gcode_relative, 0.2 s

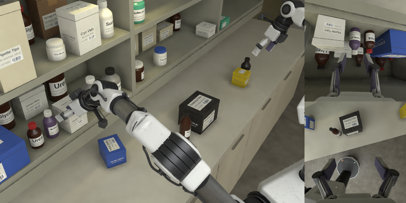R 552 -253 494, 31 17 -93, 17 -98 -12, 96. L 615 598 448, 64 44 -63, -57 82 -1, 47. Camera -265 770 1109, 70 -41 -58, -50 -86 1

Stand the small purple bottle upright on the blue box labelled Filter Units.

T2 G91 G1 X-0.3 Y1.9 Z0.4 A0.1 B-0.1 C-0.4 S46.8
